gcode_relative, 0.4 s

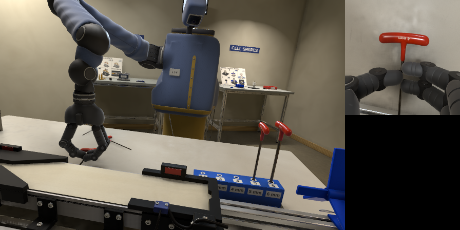R 855 -180 773, 0 0 -100, -26 97 0, 0, tips 0 -11 159, 15 8 160, -15 8 160. Base. Camera 1396 182 1087, -95 -17 -25, -20 98 8

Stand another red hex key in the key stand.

G91 G1 X2.3 Y32.6 Z27.1 A6.5 B1.4 C-7.2 S0.0
